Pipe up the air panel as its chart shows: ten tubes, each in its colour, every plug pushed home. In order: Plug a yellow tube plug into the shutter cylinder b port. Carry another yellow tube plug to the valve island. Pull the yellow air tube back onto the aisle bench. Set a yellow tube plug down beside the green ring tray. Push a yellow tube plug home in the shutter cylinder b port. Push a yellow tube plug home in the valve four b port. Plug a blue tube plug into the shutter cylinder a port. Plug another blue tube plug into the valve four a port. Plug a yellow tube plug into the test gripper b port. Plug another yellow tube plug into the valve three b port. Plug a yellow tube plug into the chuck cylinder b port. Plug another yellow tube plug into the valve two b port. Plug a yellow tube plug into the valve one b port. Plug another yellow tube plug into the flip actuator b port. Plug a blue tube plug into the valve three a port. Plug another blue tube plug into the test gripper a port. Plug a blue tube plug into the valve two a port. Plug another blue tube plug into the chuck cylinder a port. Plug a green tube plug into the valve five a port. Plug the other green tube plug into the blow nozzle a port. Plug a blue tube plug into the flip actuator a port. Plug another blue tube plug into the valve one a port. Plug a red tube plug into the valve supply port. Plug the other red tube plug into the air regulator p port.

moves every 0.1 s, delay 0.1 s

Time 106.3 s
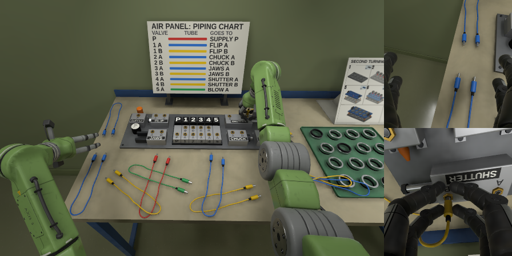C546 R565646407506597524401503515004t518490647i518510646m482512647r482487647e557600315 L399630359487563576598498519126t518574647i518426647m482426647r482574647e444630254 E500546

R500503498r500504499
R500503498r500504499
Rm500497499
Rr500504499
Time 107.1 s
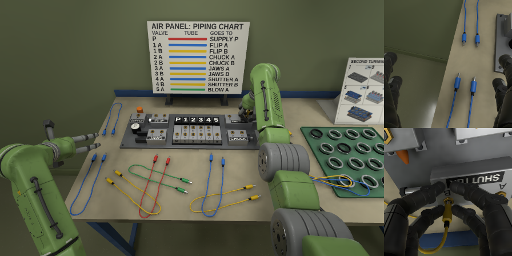C546 R565648407506597524401503515005t518490647i518510646m482511647r482489647e557601315 L399630359487563576598498519126t518574647i518426647m482426647r482574647e444630254 E500546

hold
hold
Rt500495500i500506501m500502499r500499499
Ri500506500m500503498r500498498
Rm500504499r500497498
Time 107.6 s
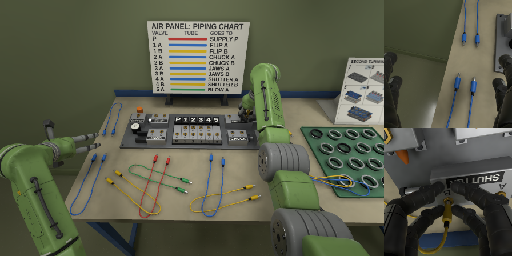C546 R565648407506597524401503515010t518487647i518513647m482512646r482488647e557601315 L399630359487563576598498519126t518574647i518426647m482426647r482574647e444630254 E500546

Rt500498500m500504500r500497499
Rm500503501r500497501
hold
R501496500
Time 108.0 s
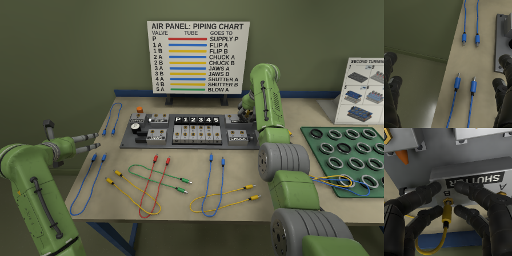C546 R565648407506597524401503515016t518484647i518516646m482516646r482485646e557601315 L399630359487563576598498519126t518574647i518426647m482426647r482574647e444630254 E500546

R502490501
R502489501
hold
R500498499
